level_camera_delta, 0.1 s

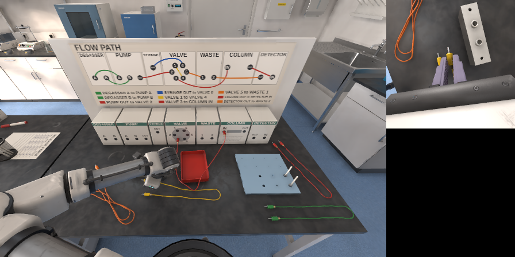R -186 584 347, -48 86 20, 13 -15 98, 11. Base. Head 0 41. Camera 668, 0 66 75, 100 0 0

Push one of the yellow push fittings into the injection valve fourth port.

R515480516498518500489 E501500
